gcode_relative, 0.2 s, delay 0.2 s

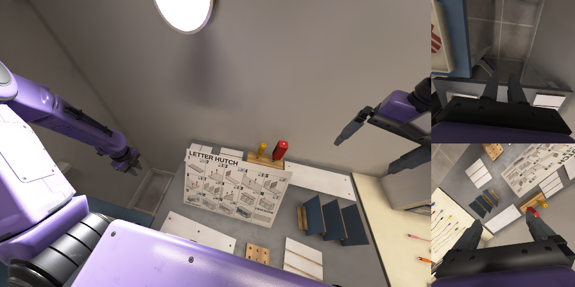R 379 -260 489, 0 0 -100, 50 87 0, 94. L 336 452 145, 0 0 -100, 100 -9 0, 24. Base. Head 14 52. Camera 123 18 749, 60 15 -79, 24 -97 0

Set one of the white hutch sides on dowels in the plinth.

T2 G91 G1 X25.2 Y-23.2 Z-6.8 A-1.9 B0.2 C0.6 S48.6
